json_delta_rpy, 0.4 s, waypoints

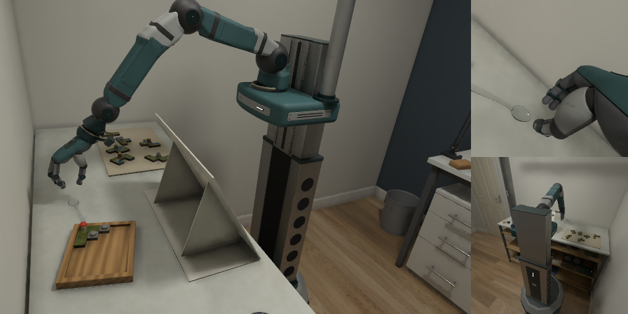R 733 24 66, 0 0 -100, 100 1 0, 28, tips 15 25 124, 21 68 126, 4 68 125. Base. Camera 758 982 584, -47 -78 -42, -87 48 10

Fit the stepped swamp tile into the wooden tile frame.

{"arm": {"position": {"x": -128.1, "y": -109.0, "z": -0.6}, "rotation": {"roll": 0.0, "pitch": -0.1, "yaw": -11.2}, "grip": 0.30, "thumb": {"thumb_x": 0.0, "thumb_y": -0.8, "thumb_z": 0.3}, "index": {"index_x": 0.0, "index_y": 0.5, "index_z": 0.0}, "middle": {"middle_x": 0.1, "middle_y": 0.2, "middle_z": 0.1}}, "base": {"forward": 0.1, "left": 0.0, "turn_left": 0.0}}
